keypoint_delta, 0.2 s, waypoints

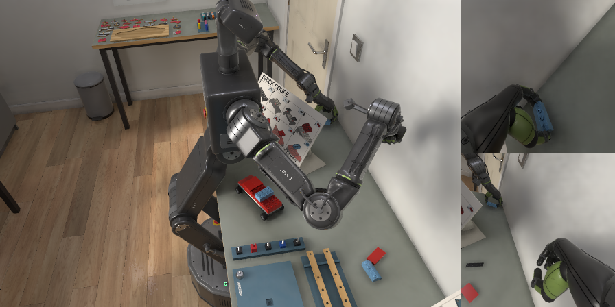R 418 736 808, -1 100 0, 67 0 74, 0, tips 17 37 106, 18 57 108, 6 43 74, -10 40 66, -22 39 60. L 394 1030 1335, 0 100 0, -99 0 15, 57, tips 15 -10 125, 24 -81 125, 6 -82 125, -9 -40 60, -21 -40 54. Base. Camera 1061, -3 68 74, 100 5 0

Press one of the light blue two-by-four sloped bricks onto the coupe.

R500500500496500496502500503t500499501i500500500m500500500r500500500l501500500 L497465489515500496486501505t504452485i498525494m499525492r500500498l500500498 B500500500
